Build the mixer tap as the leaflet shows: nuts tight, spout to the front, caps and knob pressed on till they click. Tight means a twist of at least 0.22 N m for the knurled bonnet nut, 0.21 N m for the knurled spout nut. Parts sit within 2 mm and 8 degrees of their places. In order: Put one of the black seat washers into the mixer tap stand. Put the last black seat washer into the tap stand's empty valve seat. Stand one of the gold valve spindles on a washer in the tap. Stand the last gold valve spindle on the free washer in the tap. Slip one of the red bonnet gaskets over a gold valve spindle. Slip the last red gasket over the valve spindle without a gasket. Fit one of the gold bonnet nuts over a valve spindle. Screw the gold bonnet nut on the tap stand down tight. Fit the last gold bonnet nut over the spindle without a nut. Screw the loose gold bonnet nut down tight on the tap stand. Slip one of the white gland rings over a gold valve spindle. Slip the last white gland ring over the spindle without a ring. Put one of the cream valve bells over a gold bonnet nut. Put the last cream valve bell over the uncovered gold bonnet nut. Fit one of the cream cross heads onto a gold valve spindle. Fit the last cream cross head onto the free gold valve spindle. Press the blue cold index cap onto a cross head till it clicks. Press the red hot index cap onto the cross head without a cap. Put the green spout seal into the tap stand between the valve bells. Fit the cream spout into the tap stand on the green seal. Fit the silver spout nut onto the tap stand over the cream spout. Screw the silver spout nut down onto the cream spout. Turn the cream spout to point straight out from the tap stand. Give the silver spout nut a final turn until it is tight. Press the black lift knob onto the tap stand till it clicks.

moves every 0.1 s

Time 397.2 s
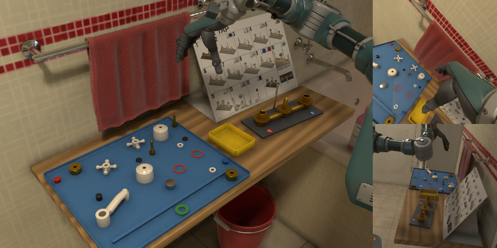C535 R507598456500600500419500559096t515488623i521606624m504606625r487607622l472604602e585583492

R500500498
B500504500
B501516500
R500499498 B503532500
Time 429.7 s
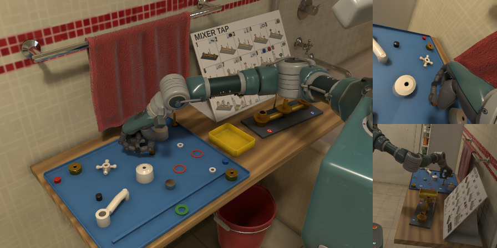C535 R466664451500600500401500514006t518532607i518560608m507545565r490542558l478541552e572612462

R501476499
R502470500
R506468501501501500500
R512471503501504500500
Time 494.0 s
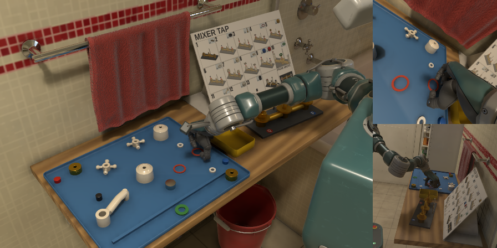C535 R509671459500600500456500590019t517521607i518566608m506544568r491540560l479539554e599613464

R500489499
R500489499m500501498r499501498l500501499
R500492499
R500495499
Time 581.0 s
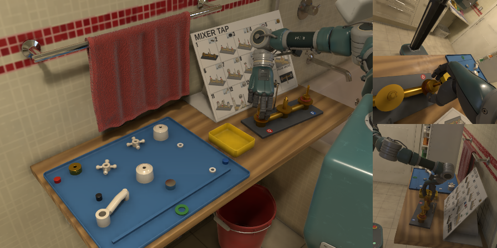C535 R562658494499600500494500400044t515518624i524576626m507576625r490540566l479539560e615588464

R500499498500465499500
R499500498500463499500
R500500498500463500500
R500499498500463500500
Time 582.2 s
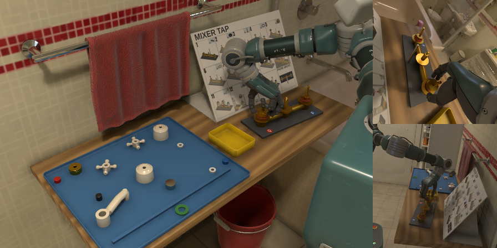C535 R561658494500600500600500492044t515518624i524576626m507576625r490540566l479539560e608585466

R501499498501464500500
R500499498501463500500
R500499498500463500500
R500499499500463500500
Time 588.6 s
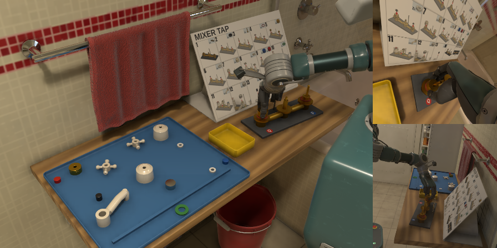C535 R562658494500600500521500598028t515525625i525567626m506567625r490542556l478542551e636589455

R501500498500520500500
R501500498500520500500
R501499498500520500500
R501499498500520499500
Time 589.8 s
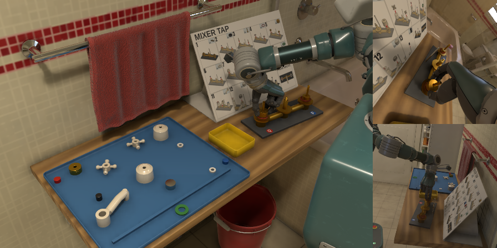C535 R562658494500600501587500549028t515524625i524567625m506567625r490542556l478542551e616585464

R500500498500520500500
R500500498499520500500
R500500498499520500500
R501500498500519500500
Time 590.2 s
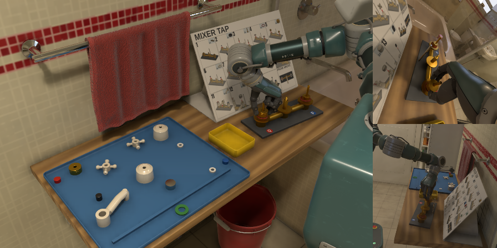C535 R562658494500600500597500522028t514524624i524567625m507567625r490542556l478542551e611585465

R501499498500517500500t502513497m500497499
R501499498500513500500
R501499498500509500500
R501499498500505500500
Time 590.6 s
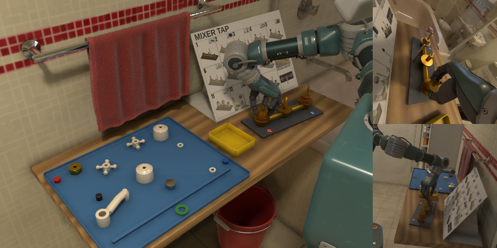C535 R562658494500600500600500503028t514524624i524567625m507567625r490542556l478542551e609585466

hold
hold
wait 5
R501500498500502500500
R501500498500506500500
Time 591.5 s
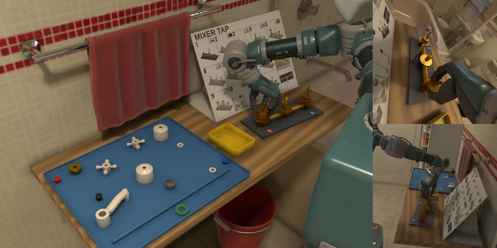C535 R562658494500600500600500500028t514524624i524567625m507567625r490542556l478542551e609585466

R501500498500511500500
R501500498500515500500t503513497
R501500498500517501500e493498501
R500500498500519501500e494498501
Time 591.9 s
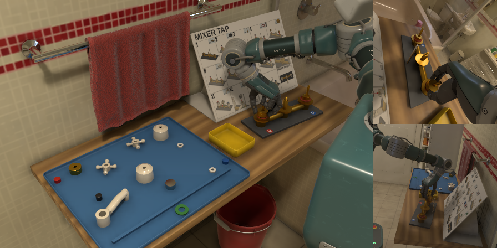C535 R562658494500600500598500481028t515523624i524567625m507567625r490542556l478542551e607585466

R500499498500519500500
R500499498500519500500
R500499498500519500500
R501499499500520500500
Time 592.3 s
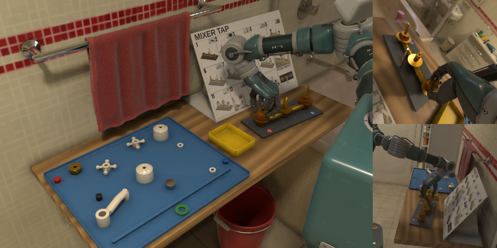C535 R562658494500600500590500455028t516523624i524567625m507567625r490542556l478542551e605586467

R501499499500520500500
R501499499501520501500
R501499499501520501500
R501499499500520500500
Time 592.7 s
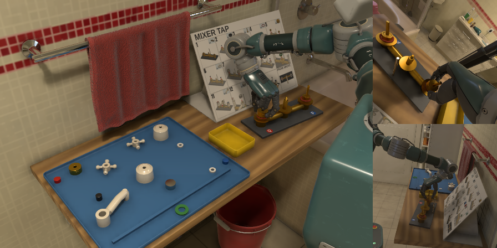C535 R562658494500600500574500432028t515523624i524567625m507567625r490542556l478542551e605587467

R501499499500519500500
R501499498500519500500
R501499498500520501500
R500500499500520500500
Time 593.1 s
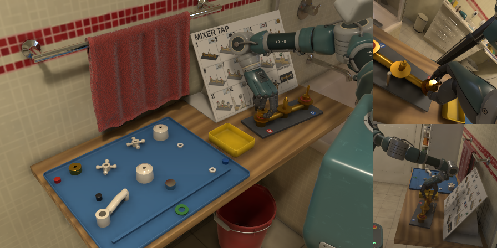C535 R562658494500600500552500415028t515523624i524566625m507567625r490542556l478542551e606588466

R500499499501520500500
R500499499501519500500
R501499498500520501500t503512498i499494499m500498500
R501499498500520501500t503513498
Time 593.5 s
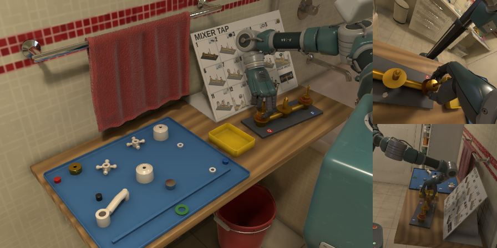C535 R562658494500600500527500404028t514523624i524567625m507567625r490542556l478542551e609588466

R501499499500520500500t503514497
R501499499500519500500
R501500498500519500500i499493498m499497499
R501499498501520501500
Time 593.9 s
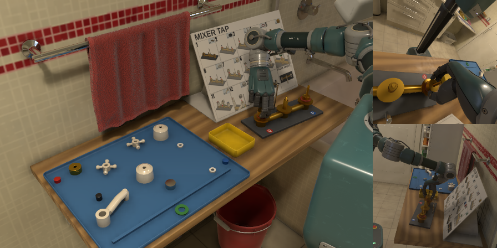C535 R562658494500600499500499400028t514524624i524567626m507567625r490542556l478542551e613589465

R501499498501520500500
R501499498500519500500
R501499498500518500500
R501499498501517501500
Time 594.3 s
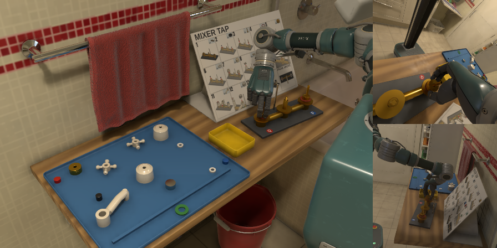C535 R562658494500600500473500404028t514524624i524567626m506567625r490542556l478542551e619589463

R501499498501513501500
R501499498500509500500
R500500498500505500500
hold
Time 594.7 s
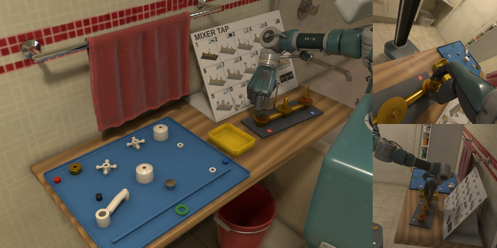C535 R562658494500600500460500408028t514524624i524567626m506567625r490542556l478542551e622589462

R501499498t505513497
hold
hold
hold
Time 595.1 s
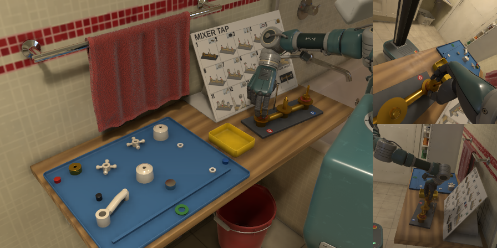C535 R562658494500600500459500409028t514524624i524567626m506567625r490542556l478542551e623589462

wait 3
Rt503511498i499494499
Rt501504500i500498500m500499500
Rt500499500i500501500m500501500
Rt500499500i500501500
Rt501499500i500502500m500502500
Rt501498500i500503500m500503500
Rt501495500i500506500m500506500r500500501l500500501
Rt500494500i500507500m500506500r500500503l500498504
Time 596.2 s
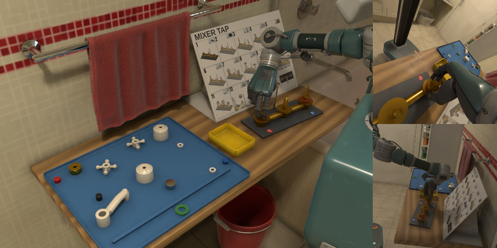C535 R562658494500600500459500409036t515520625i524571626m506571625r490542556l478542551e623589462

Rt500497500r500499504l500499503
Rr500498507l501498505
Rl500500503
Rr500500503l500500503
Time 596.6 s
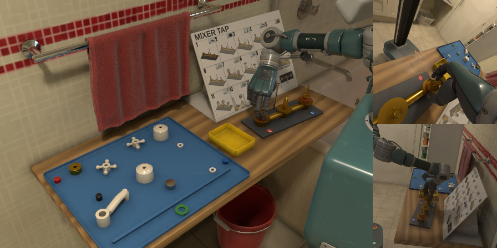C535 R562658494500600500459500409044t514517625i524576626m506576625r490540563l479540556e623589462

Rr500500502l500500502
R500499499500497500500r500500502l501499503
R500499499500492500500
R500500499500487500500e487498506
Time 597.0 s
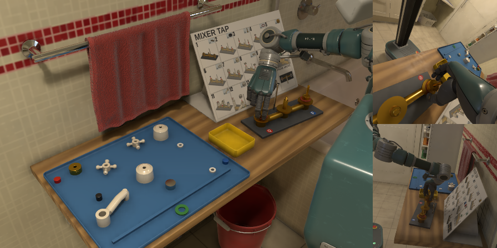C535 R562658494500600500464500407044t515517625i524576626m506576625r490540565l479539559e621589462

R499500499500483500500e483497506
R499499498501477500500
R500499498501472499500
R501499498500468499500
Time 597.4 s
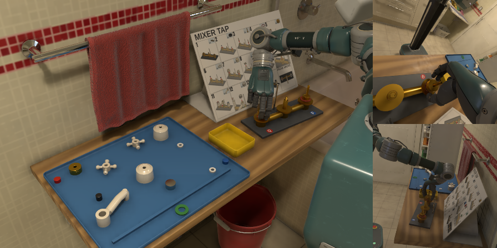C535 R562658494500600501494500400044t515517625i524576626m506576625r490540566l479539560e615588464

R500500498500466499500
R500499498500464500500
R500499498500463500500
R500499498500463500500
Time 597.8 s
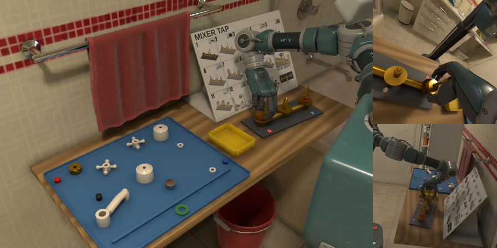C535 R562658494499600500542500409044t515517625i524576626m506576625r490540566l479539560e608588466

R500499498500463499500
R501499499500463499500
R500499499501463500500
R500499498501463500500e499492499
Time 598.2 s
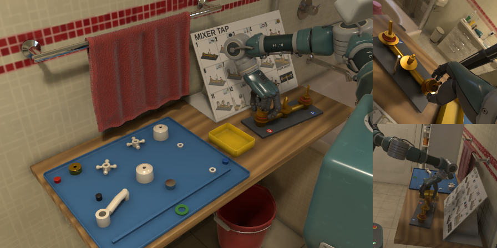C535 R562658494500600500582500443044t515517625i524576626m506576625r490540566l479539560e605587466

R500499498500463500500
R500499498500463500500
R500500499500464500500
R501499499500464500500
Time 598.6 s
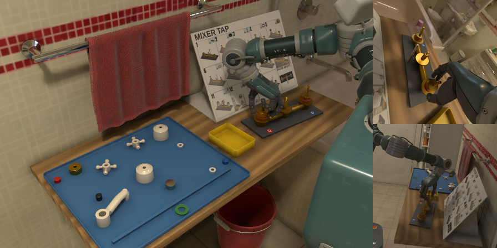C535 R562658494500600500600500492044t515517625i524576626m506576625r490540566l479539560e608585466

R500499499501464500500
R500499498501463500500
R500499498500463499500
R500499499500463500500
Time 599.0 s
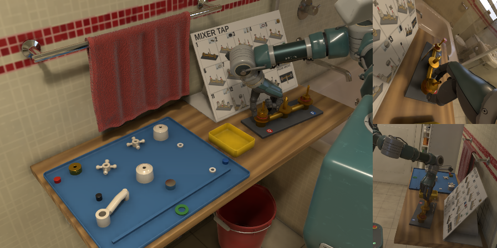C535 R562658494500600500591500542044t515517625i524576626m506576625r490540566l479539560e615585464

R500500499500463500500
R501500499501463500500
R500499499501464500500
R500499499500464500500
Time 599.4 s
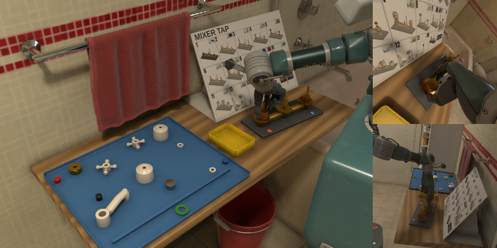C535 R562658494500600500558500582044t515517625i524576626m506576625r490540566l479539560e626587460

R500499498500463500500
R500499498500463500500
R500499499500463501500
R500499499500463501500e533510477
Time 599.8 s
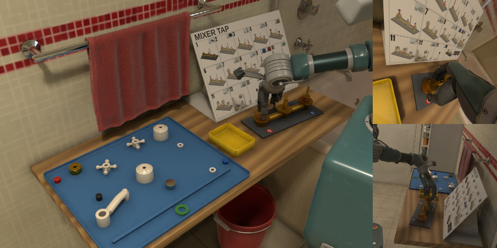C535 R561657494500600500509500600044t515517625i524576626m506576625r490540566l479539560e639590453

R501500499500464501500e531512476
R501499499500467500500e525511479
R501499499500470500500
R500499499500475501500
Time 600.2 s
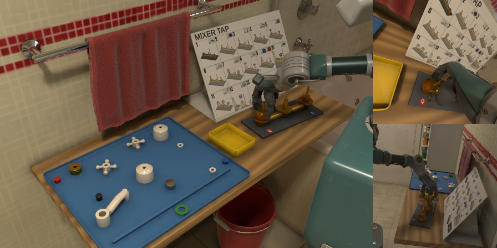C535 R562657494501600500463500593044t515517625i524576626m506576625r490540566l479539560e649594446

R500500500500480501500
R500499500500486501500
R500500500500490500500
hold
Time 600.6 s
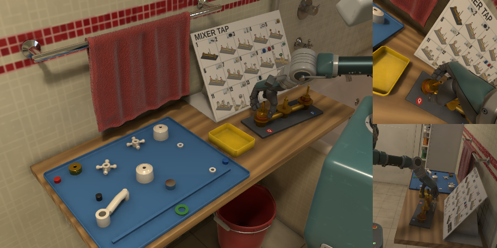C535 R562658494500600500443500582044t515517625i524576626m506576625r490540566l479539560e651594443

R500500499500498500500
hold
Rt500506500i500493500m500495500
hold
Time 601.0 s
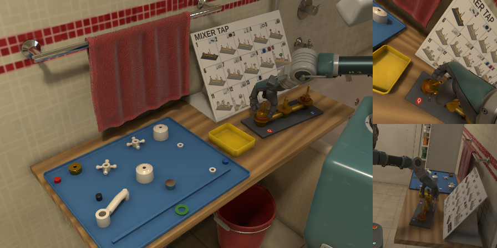C535 R562658494500600500441500581042t515518625i524575626m506575625r490540566l479539560e652594443

Rt500506500i500493500m500495500
Rt500505500i500493500m500495500
Rt500505500i500493500m500495500
Rt500500499i500498499m500495500
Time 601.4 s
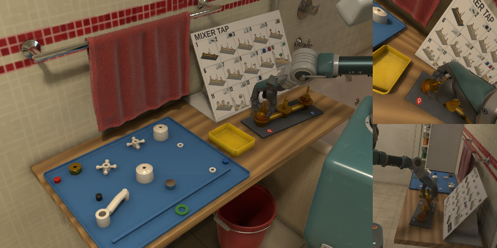C535 R562658494500600500441500581030t515523625i524568627m506568626r490540566l479539560e652594443

Rt500503500i499496499m500499500
R500499498t501508498i499493498m500498499l500500499
Rt501513497i499491498m500497498r500500497l500500498
Rt502515497i499490498m500495498l500500497
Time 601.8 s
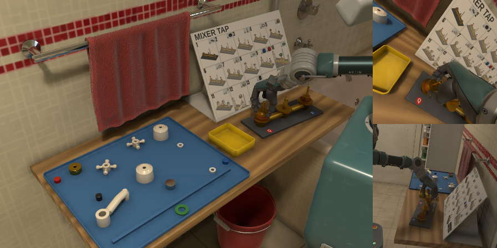C535 R562658494500600500442500581028t514524624i524567626m506567625r490540564l479539558e652594443

Rr500500497
Rr500500497l501501497
Rm500495498r500500497
Rr500500497l501501498
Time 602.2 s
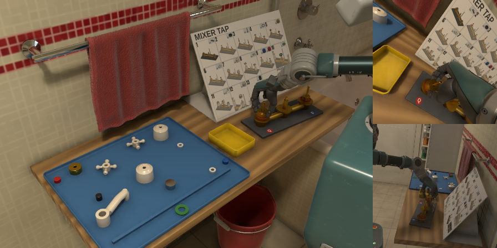C535 R562658494500600500442500581028t514524625i525567626m506567625r490540560l479540555e652594443

Rr500500497l500500498
R499499498
Ri498490497r500501497l500500498
hold
hold
Rr499501499l500501499
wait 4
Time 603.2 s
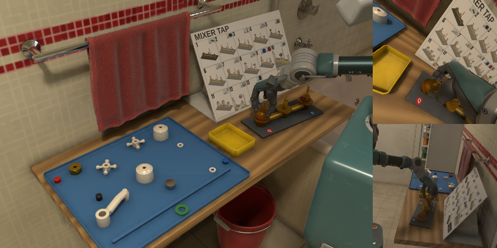C535 R561658494500600500442500581028t514524625i524567626m506567625r490542556l478541551e652594443

R500499498500503500500
R500499498501506500500
R500499498501511500500
R500499498500515500500
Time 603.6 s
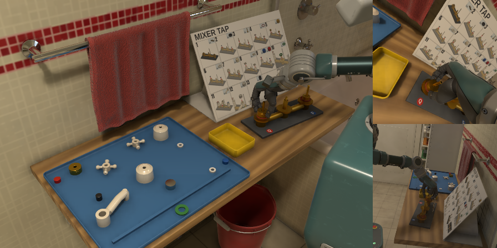C535 R561658494500600500451500587028t513524625i524567626m506567625r490542556l478541551e651594444

R500499498500518500500
R500499498500520500500
R500499498500520500500t505513497r500501499l500501499
R500499498500521500500
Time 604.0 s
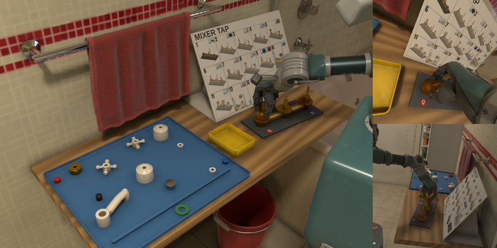C535 R561658494500600500475500597028t513524625i524567626m506567625r490542556l478542551e647592447

R500499498500521500500
R500499498500520500500
R500499498500520500500
R500499498500521500500
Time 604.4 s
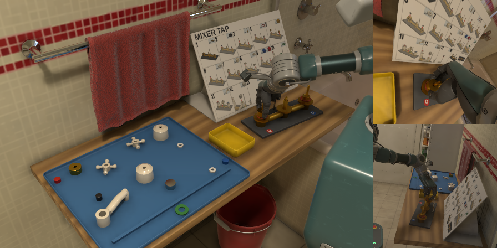C535 R562658494499600500503500600028t514525625i524567626m506567625r490543556l478542551e642591451

R500499498500521499500
R500499499500520499500
R500499499500520500500
R500499499500521500500
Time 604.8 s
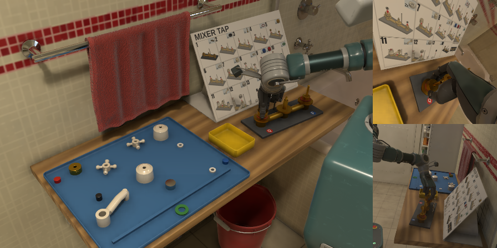C535 R562658494500600500531500595028t514525625i524567626m506567625r490543556l478542551e635589456

R500499499500521500500
R500499499500520499500
R500498499500520500500
R500498499500521500500
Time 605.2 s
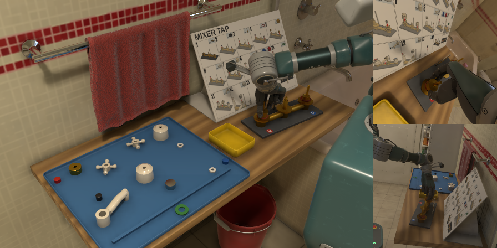C535 R562658494500600500556500583028t514524625i524567626m506567625r490543556l478542551e628588460

R500499499500521500500
R500499498500520500500
R500498498500520500500
R500498499500521500500
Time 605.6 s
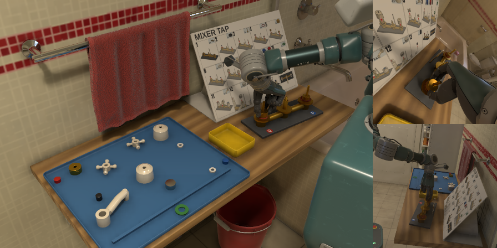C535 R562658494500600500577500564028t515524625i524567626m506567625r490543556l478542551e621587462

R499499499500521499500
R499499499500520500500
R500498499500520500500
R500498499500520500500
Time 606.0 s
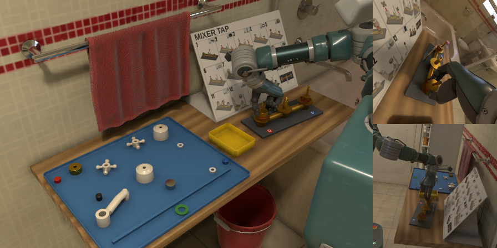C535 R562658494500600500592500539028t515524625i524567626m506567625r490543556l478542551e616587464

R500499499500520500500
R500499499500520500500
R500499499501519500500
R500499498501517500500
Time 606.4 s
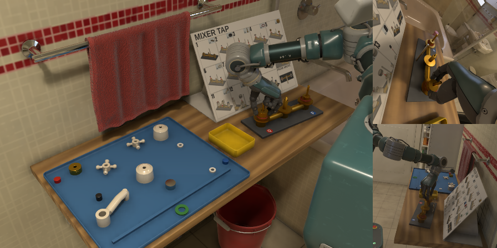C535 R562658494500600500599500513028t515524625i524567626m506567625r490543556l478542551e611588465

R500499498500514500500
R500498499500510500500
R500498499500505500500
hold
